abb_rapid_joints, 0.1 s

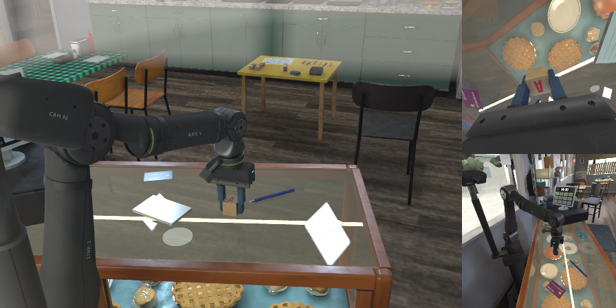R joints 60 21 83 -1 76 -18, 266 -439 42, -1 -1 -100, 67 75 -1, 37. Camera -667 -95 676, 84 -31 -44, -36 -93 -3
MoveAbsJ [60.4,20.8,82.8,-0.6,76.2,-18.5], vmax, fine, tool0;
g_MoveTo 37.1;

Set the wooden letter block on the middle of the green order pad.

MoveAbsJ [58.0,19.3,83.5,-0.5,77.1,-16.0], vmax, fine, tool0;
g_MoveTo 0.4;
